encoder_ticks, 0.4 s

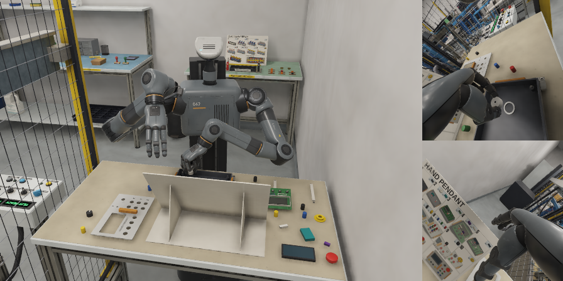R joints 60 55 -18 115 61 -110 49, 571 -207 333, 0 0 -100, 100 0 0, 96, tips 17 -13 122, 29 106 124, 6 107 125, -18 107 121. L joints 40 27 -59 137 40 -84 25, 340 -109 77, 0 0 -100, -34 94 0, 8, tips 17 -30 123, 25 -62 125, 6 -45 64, -14 -43 57. Torso joints 580. Camera 1590 -120 863, -89 7 -45, 8 100 0
2735,2677,1839,3358,2737,796,2605,96,17,-13,122,29,106,124,6,107,125,-18,107,121,2507,2355,1376,3604,2507,1090,2334,8,17,-30,123,25,-62,125,6,-45,64,-14,-43,57,580

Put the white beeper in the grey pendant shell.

2735,2677,1839,3358,2737,796,2605,96,17,-13,122,29,106,124,6,107,125,-18,107,121,2487,2360,1348,3591,2474,1122,2327,0,20,-46,119,24,-47,119,6,-45,64,-13,-43,57,580
